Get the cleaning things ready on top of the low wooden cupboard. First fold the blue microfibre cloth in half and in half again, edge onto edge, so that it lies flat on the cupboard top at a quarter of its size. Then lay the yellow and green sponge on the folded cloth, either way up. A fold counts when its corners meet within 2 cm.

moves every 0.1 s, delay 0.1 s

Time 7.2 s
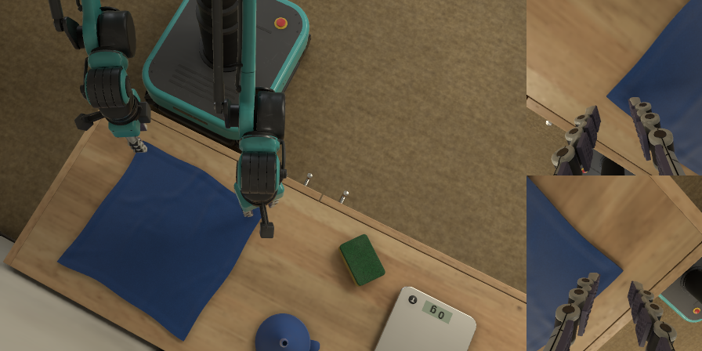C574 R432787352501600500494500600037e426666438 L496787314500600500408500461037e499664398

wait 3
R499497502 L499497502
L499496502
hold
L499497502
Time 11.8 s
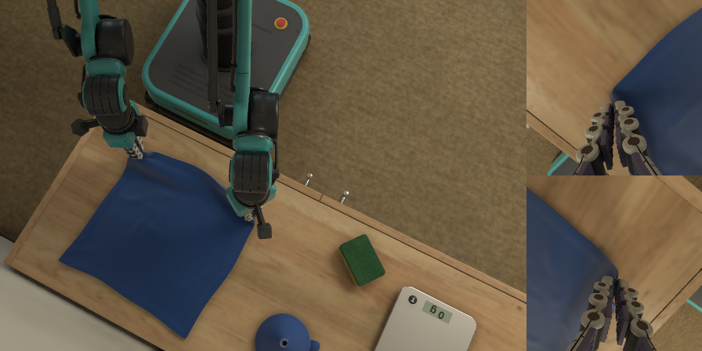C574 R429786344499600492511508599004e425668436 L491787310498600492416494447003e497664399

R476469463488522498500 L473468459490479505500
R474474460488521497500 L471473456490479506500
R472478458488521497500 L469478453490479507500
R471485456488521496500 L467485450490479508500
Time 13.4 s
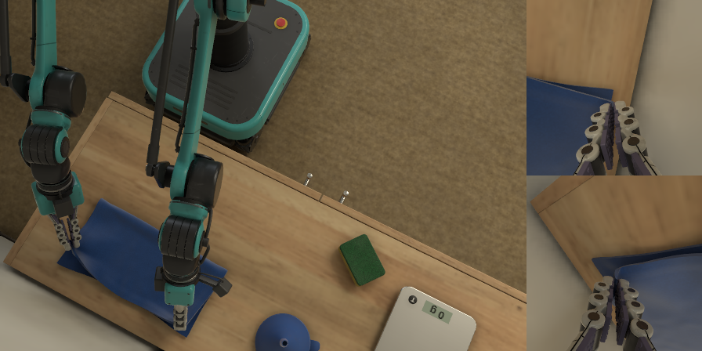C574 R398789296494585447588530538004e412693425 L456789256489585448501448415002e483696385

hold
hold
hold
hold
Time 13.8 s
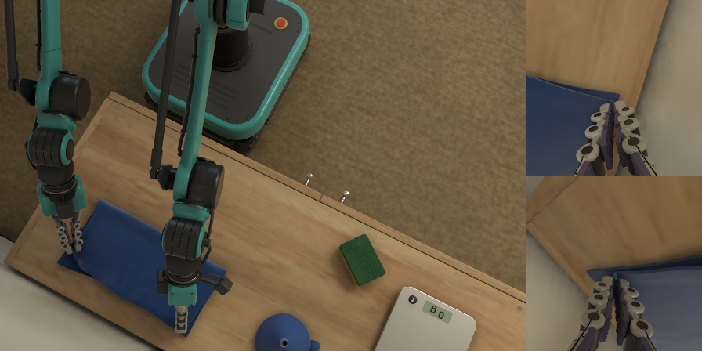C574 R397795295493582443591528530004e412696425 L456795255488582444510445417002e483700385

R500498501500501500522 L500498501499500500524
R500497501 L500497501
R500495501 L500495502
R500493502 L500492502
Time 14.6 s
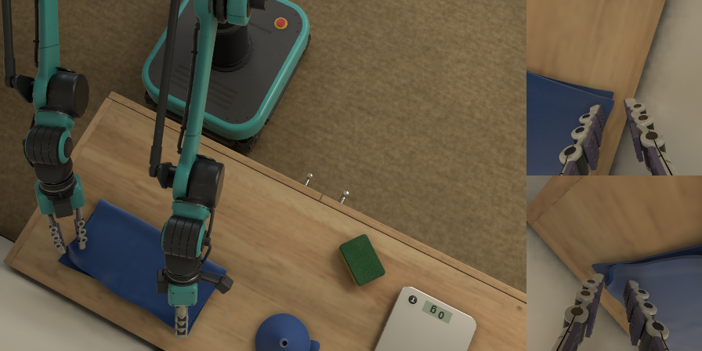C574 R398791296493583445592526528026e412693425 L456791255488583445513447417026e484697385

R505478516510515490500 L513480512511483510500
R507480518511516490534 L515484514512482510510
R507482521511517490500 L517487515513481510500
R508483524511518490500 L517489517513481509500
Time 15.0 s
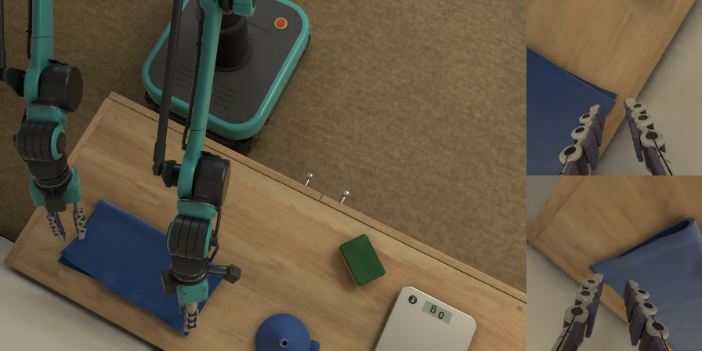C574 R399784301495589455598513514028e413688427 L461785259489588454535460415026e486692386

R508485525512518491500 L518491517512481508500
R508487525512518492500 L519492517512481508500
R508489525512518493500 L518494516512480507500
R508490524512519493500 L517496515513480507500
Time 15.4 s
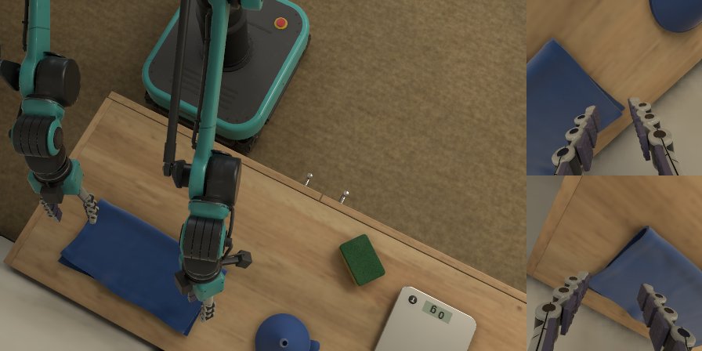C574 R402780309496595469600502494060e414683428 L467783264489593464557476421036e489689386

R507491523512519494500 L515497514513480506500
R506492521512519494500 L513498512513480505500
R506494519512519495500 L509499509512479505500
R505496516512519495500 L506500506511480504500
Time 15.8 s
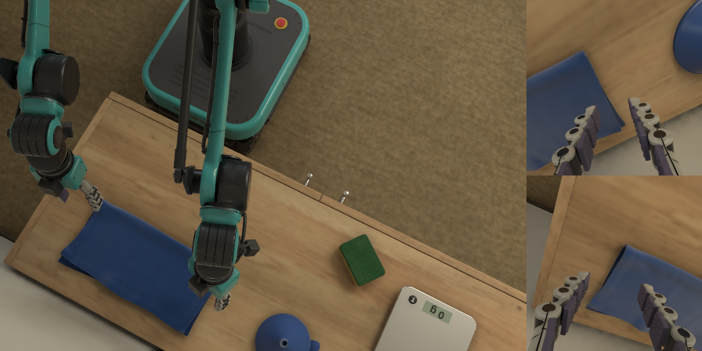C574 R405778316498599483596497471060e415682429 L472783268489596476575492435036e491690386

R503498511513519496500 L503500504508486503500
R502499507512518497500
R501499505509513498500
hold
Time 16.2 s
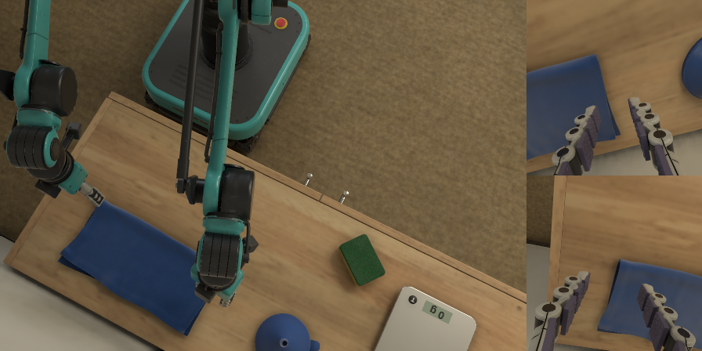C574 R406777319500600496588498453060e415689426 L474783269489598483584500446036e492696384

hold
hold
hold
hold
L491504501498500501500
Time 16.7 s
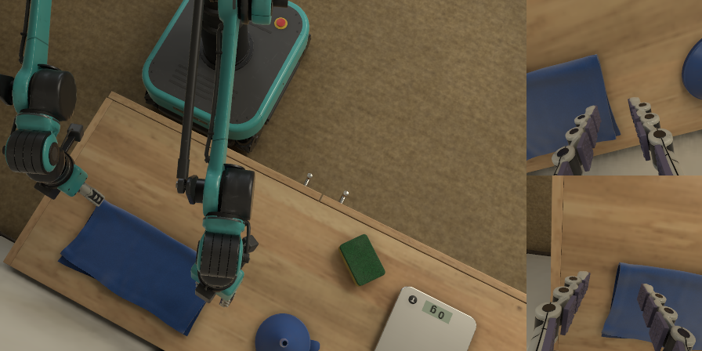C574 R406777320501600500585500448060e414693425 L474783269489598483585500447036e492696384

L482510502496499502500
L474518502494499504500
L474523502492499504500
L481526502494500504500
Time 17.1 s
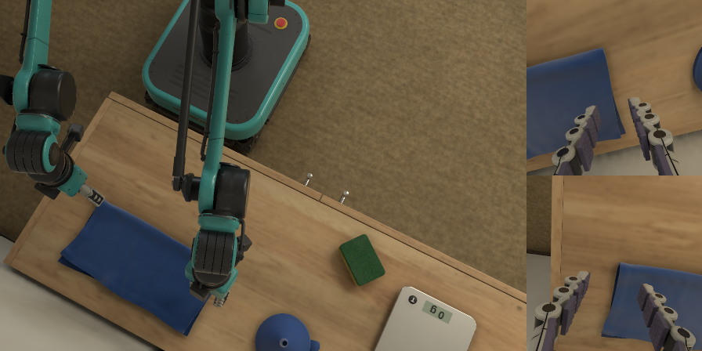C574 R406777320501600500585500448060e414693425 L469787269487597479585500447036e490695384

L489526502496500502500
L496521501
L498516501
L498508502
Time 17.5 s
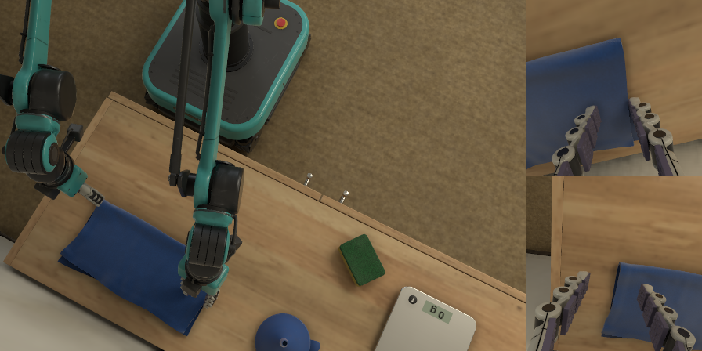C574 R406777320501600500585500448060e414693425 L464795269484595474585500447036e489697384

L498504503500500500490
L497504503
L496503503500500500490
L495503503500500500490
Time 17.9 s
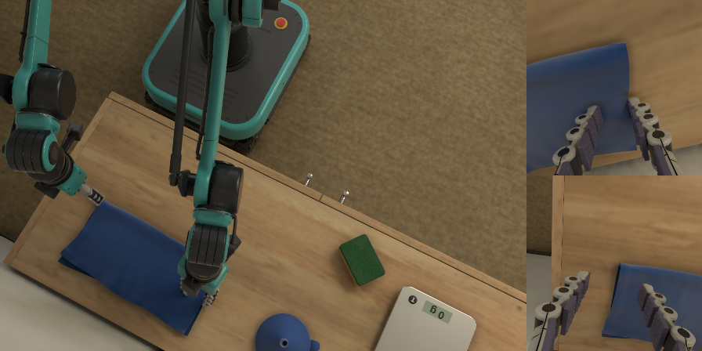C574 R406777320501600500585500448060e414693425 L464797270484595474585500448029e489698384

L494504504500500499490
L493504505500500499490
L493504505500500499490
L495504504501500500491
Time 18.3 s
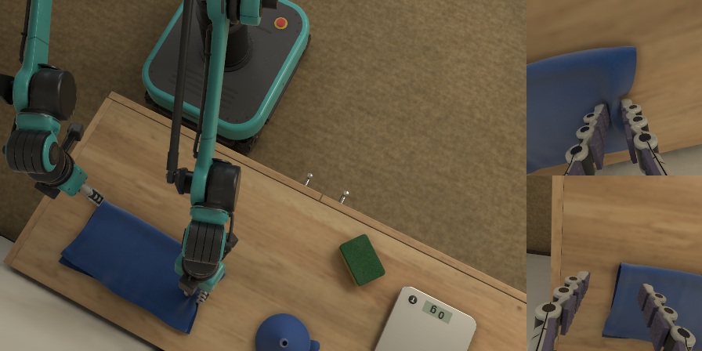C574 R406777320501600500585500448060e414693425 L462797271484595473585500448017e488697384

L496504503501500500491
L497504502501500500491
L497504502500500500493
L498504501500501500495
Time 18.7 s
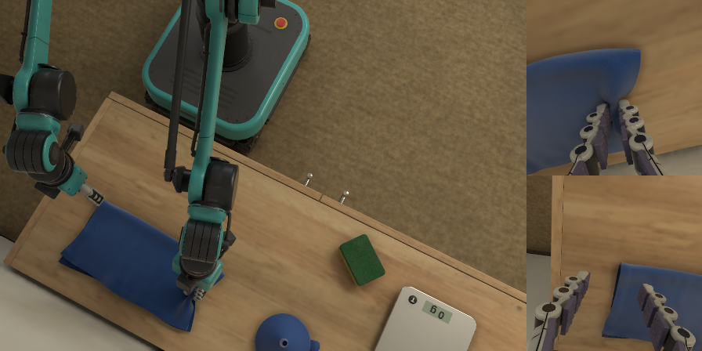C574 R406777320500600500585500448060e414693425 L461797271484595474585500448010e487697384

L498504501500501500495
L498504501500500500495
hold
hold
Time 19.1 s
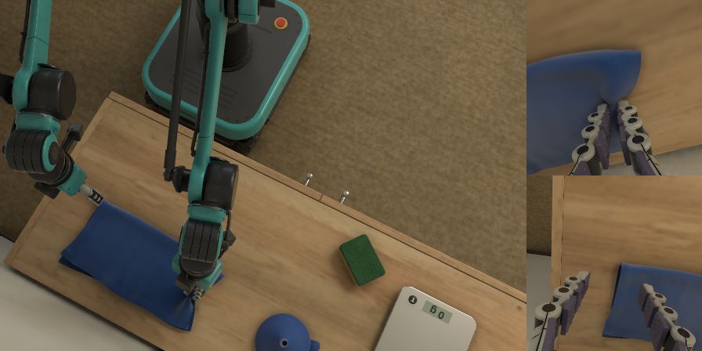C574 R406777320501600500585500448060e414693425 L461797271484595474585499447009e487697384

hold
hold
R495495515499496500500 L497492502
R491490531498492500500 L494480503500500499500
R486485548498488500500 L487464507498500496500
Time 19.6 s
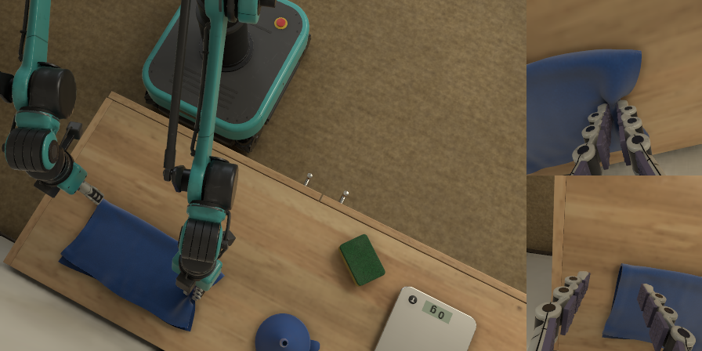C574 R406777322500600500586499450060e414691426 L461797271484595474585500448008e487696385

R485481558497486500500 L480450513496500493500
R484481563497485500500 L470447520494499489500
R483483563497484500500 L461451523492499487500
R482485563498484500500 L453460526491498485500
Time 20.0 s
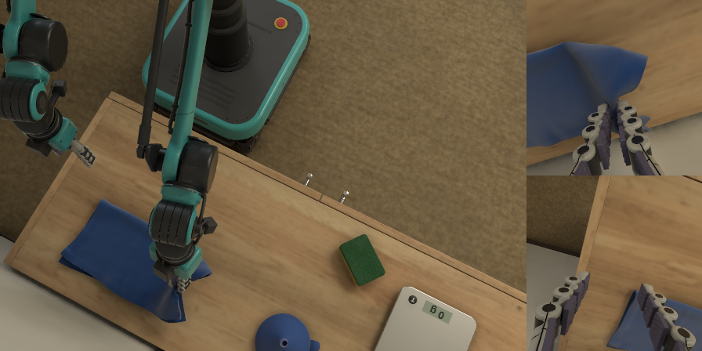C574 R401772338501600496593498462060e413667437 L455784274490595470585493448008e483684389

R483485562498484500500 L448468529490498483500
R483486563498484500500 L445478531490498482500
R483486563498484500500 L443487533490498481500
R483487563498484501500 L442498533490498481500
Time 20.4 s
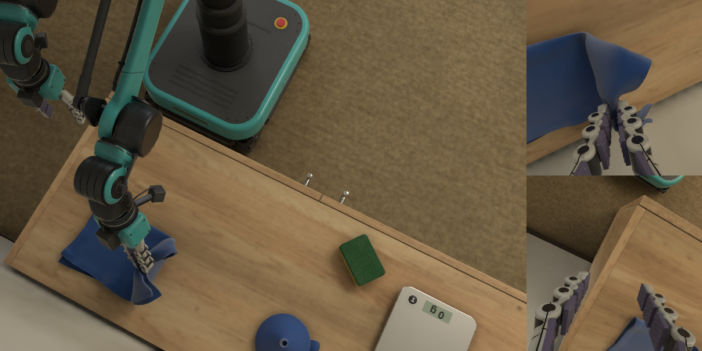C574 R396768359502600492598497480060e411651451 L439773284508591460583472452008e471673398

R483488562498484501500 L442508532489498482500
R483490562498484501500 L446520530490498483500
R483490563497484501500 L451531528491499484500
R483491562497484501500 L461539523493499486500
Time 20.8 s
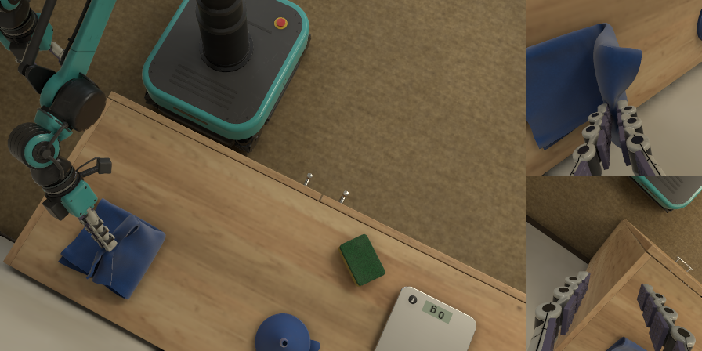C574 R390764380503599489600497499060e410641466 L420775294528582450576449458008e456678404

R484492561497484501500 L471544517494499489500
R486494554498486502500 L483540511
R489495545498488502500 L491532506498500497500
R494496529 L497519503
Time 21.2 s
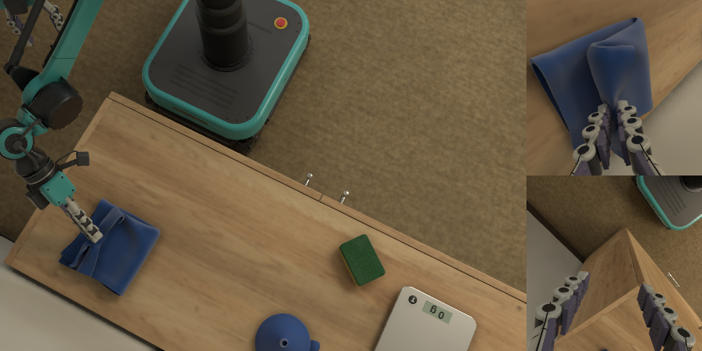C574 R384762402504599486598499519060e410634480 L408790301540573444568436464008e445694405

hold
R500498505501499500500 L501502501
hold
hold
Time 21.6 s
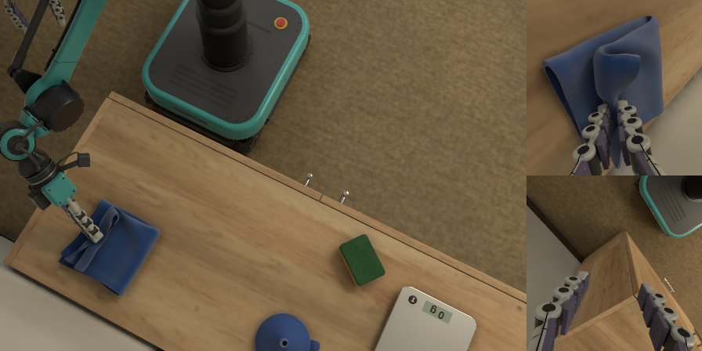C574 R382761407504599485597500524060e410632485 L407794301540573444567436464008e443698405

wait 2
R501499500
R502499499 L502499499
L503499499
hold
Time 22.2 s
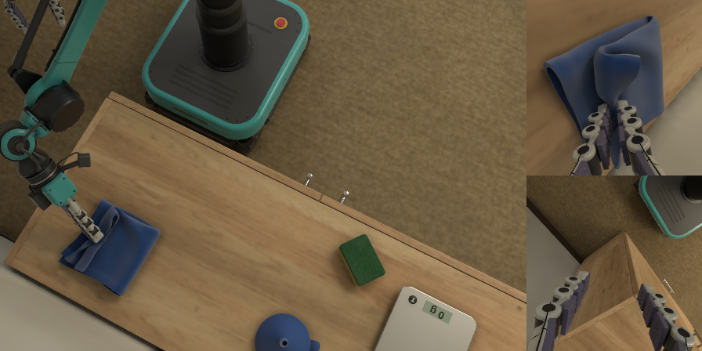C574 R382761407504599486597500524060e410633485 L407794301540573444567436464008e443698405

hold
R501498501
hold
hold
L501498501500500500518
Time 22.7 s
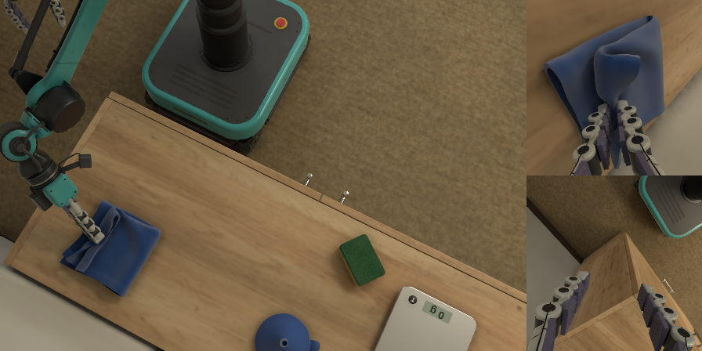C574 R383761407504599486597500524060e410633485 L408794301540573444567436464008e443698405

hold
hold
hold
L499497501
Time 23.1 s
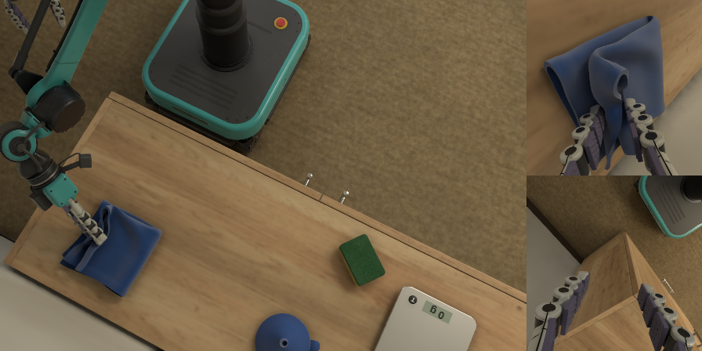C574 R383761407504599486597500524060e410633485 L408794301540573444567436464026e444698405

L497496502
L493494504
L490493507
L487490508501500501500
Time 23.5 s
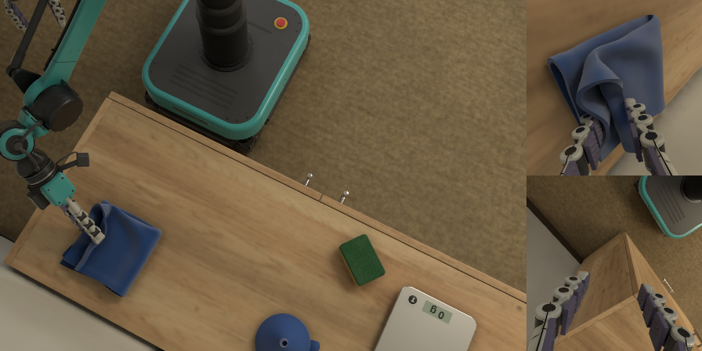C574 R383761407504599486597500524060e410633485 L406793302540573444567436464026e443698405

L484487510505499504500
L484485509509499507500
L486484509514499511500
L490484507516499513518
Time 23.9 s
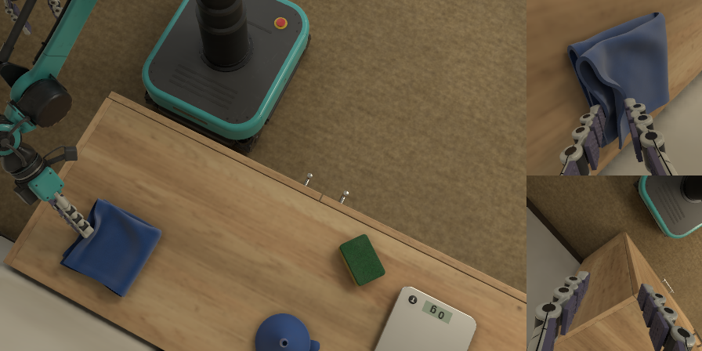C574 R383761407504599486597500524060e410633485 L401789305536578449571441460026e442696406

L494483506518499514500
L497483505518499514540
L499483505519499515536
L502484505519499515523
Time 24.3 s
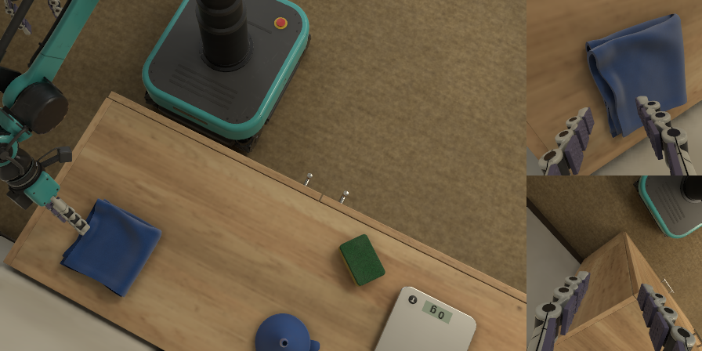C574 R383761407504599486597500524060e410633485 L398784306524591467579462452065e446692405

L505484504519499515500
L508485502518499514500
L510485502518499514500
L510487501515499512500
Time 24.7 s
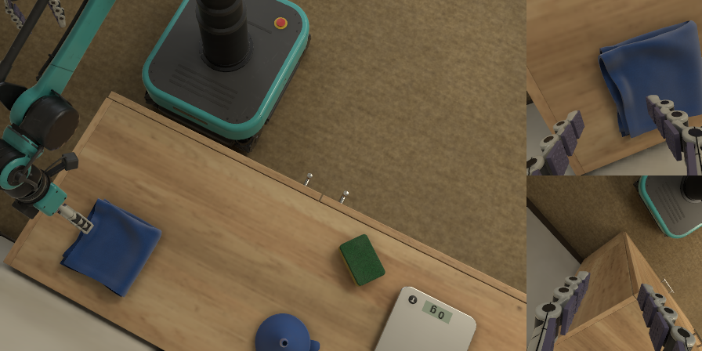C574 R383761407504599486597500524060e410633485 L400780308509599489584486447076e452690400

L507491501510500508500
hold
hold
hold
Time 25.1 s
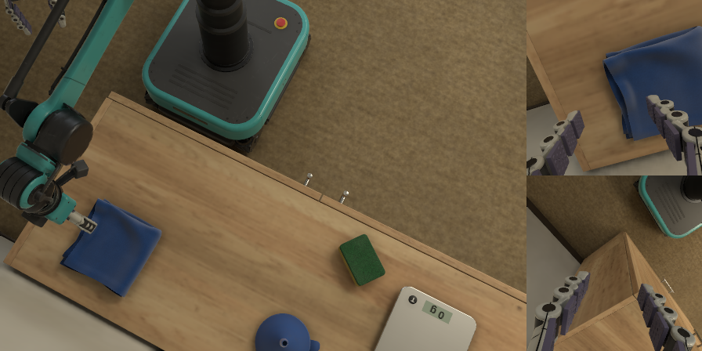C574 R383761407504599486597500524060e410633485 L402778307500600500584500446076e456692397

hold
L518497499500495500514
L535495497500491500500
L553494494500487500500
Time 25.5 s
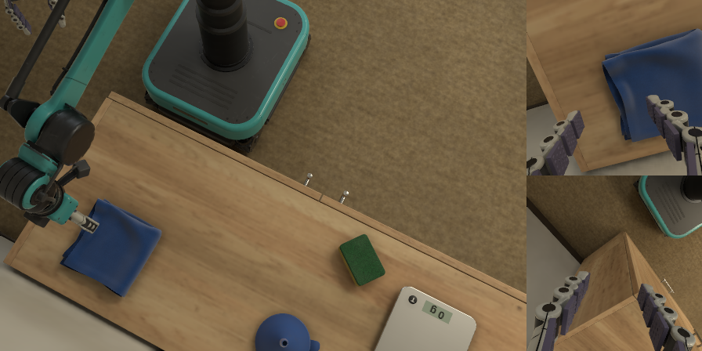C574 R383761407504599486597499524060e410633485 L404777307500600500586500448076e457691397

L562493493500487500500
L566494492500487500500
L567495492500488500500
L567496492500488500500
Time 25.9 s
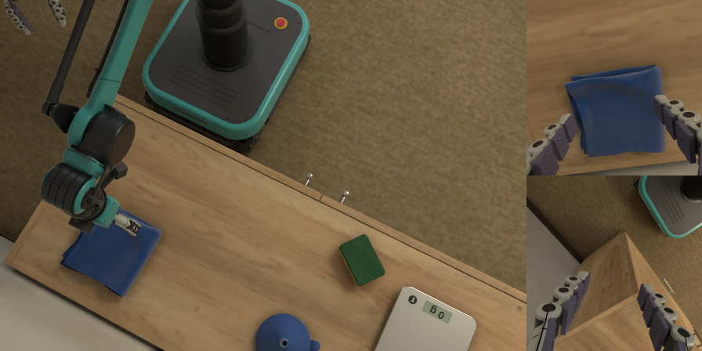C574 R383761407504599486597500524060e410633485 L424776304500600500593500462090e466681397

L567496493500489499500
L567496493500489499500
L567496493500490499500
L567497492499490499500
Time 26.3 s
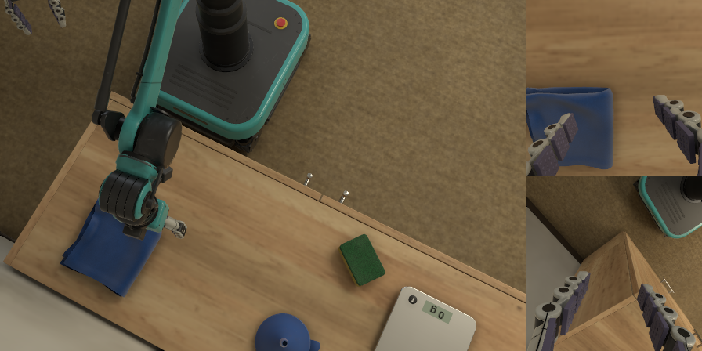C574 R383761407504599486597500524060e410633485 L444775302500600500596500473090e476674396

L567498492499490500500
L567498492500490500500
L567498493500491500500
L567498493500491499500
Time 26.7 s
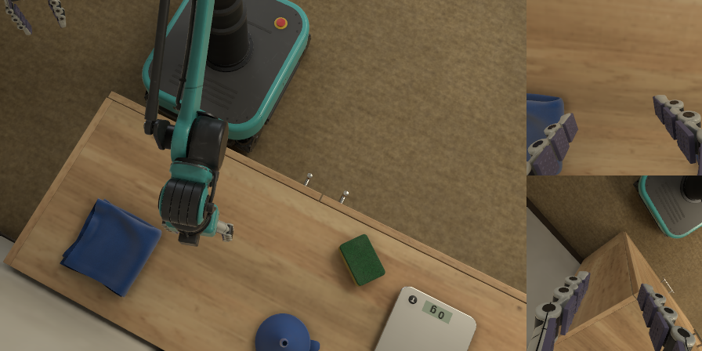C574 R383761407504599486597500524060e410633485 L467775299500600499599500485090e486671395

L567499493500490499500
L567499493500490499500
L567499493499490500500
L566499493499490500500
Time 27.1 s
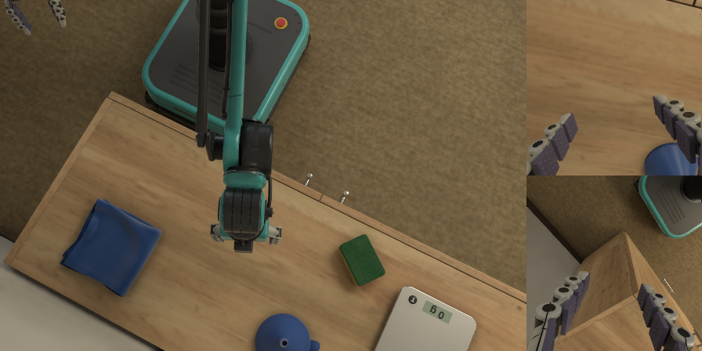C574 R383761407504599486597500524060e410633485 L493775295500600499600500497090e496672394

L566499493499490499500
L566500492500489499500
L567501492500489499500
L567501493499488500500
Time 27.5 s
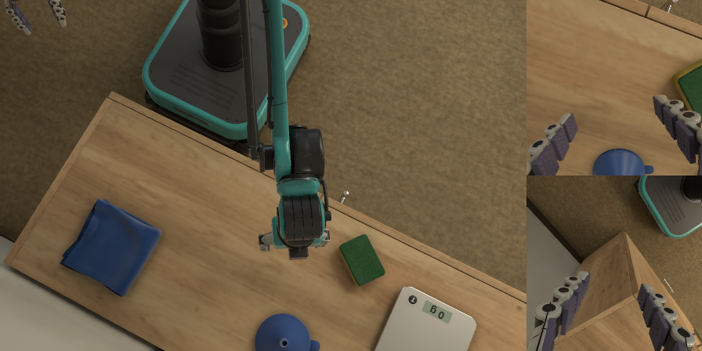C574 R383761407504599486597500524060e410633485 L515776292500600499600500510090e506675392

L566502493499487500500
L564502494499485500500
L561503494499484499500
L552504495499483499500
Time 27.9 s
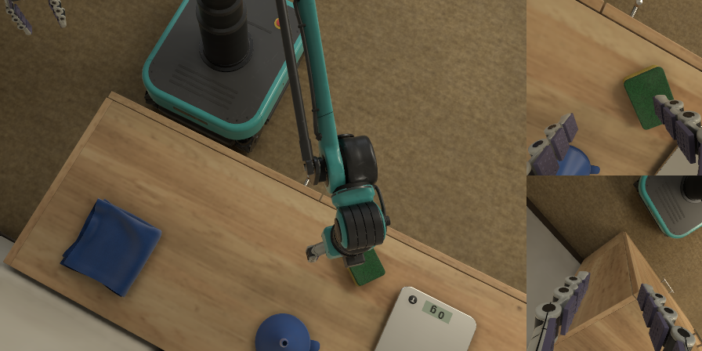C574 R383761407504599486597500524060e410633485 L537777289500600499597501525090e516681390

L541505496499484499500
L525503498499489500500
hold
L503498501500498499500
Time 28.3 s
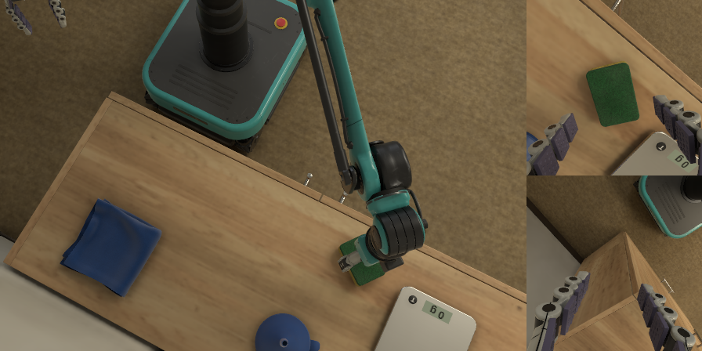C574 R383761407504599486597500524060e410633485 L550779287500600498592501540090e523689389

L500497502500499499500
hold
hold
L499510501
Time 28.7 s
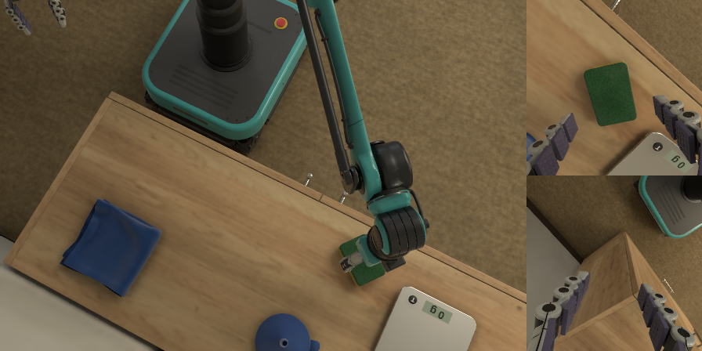C574 R383761407504599486597500524060e410633485 L551779287501600498591500542090e523689389

L498523501
L497534501
L498538501
L499534501
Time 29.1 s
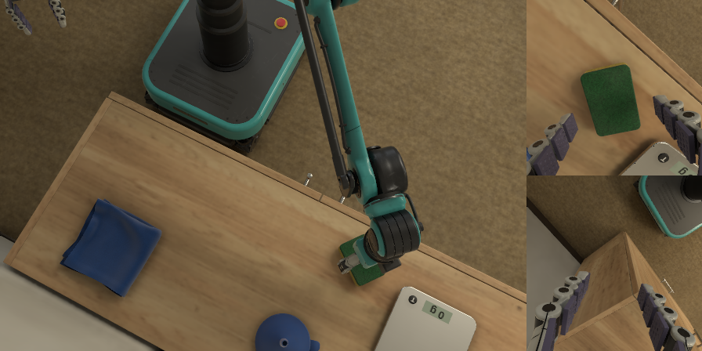C574 R383761407504599486597500524060e410633485 L551787287501600498591500542090e524693388

L499526501
L499515501
hold
hold
